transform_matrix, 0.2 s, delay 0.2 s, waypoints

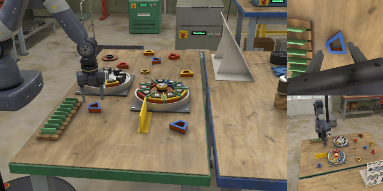R 435 20 58, 0 0 -100, 92 39 0, 65. Base. Camera 803 -1153 641, -12 89 -43, 99 12 -3
matrix: -0.388 0.921 0.001 0.435 0.921 0.388 0.000 0.020 0.000 0.001 -1.000 0.058; gripper: 0.065
base: 0.000 0.000 0.000

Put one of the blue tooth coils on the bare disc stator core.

matrix: -0.389 0.921 0.002 0.436 0.921 0.389 -0.003 0.019 -0.003 0.001 -1.000 0.035
base: 0.001 0.001 -0.001
